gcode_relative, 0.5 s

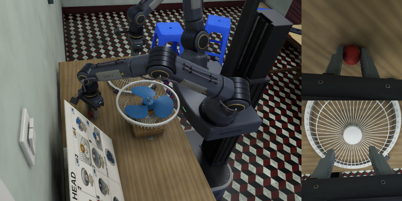R 357 -234 931, 1 1 -100, 1 -100 -1, 59. L 598 -4 816, 0 0 -100, 58 -82 0, 29. Base. Camera 623 794 1678, -25 -67 -70, -96 27 9

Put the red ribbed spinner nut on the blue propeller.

T2 G91 G1 X-1.4 Y2.2 Z65.1 A0.0 B0.0 C0.0 S10.7
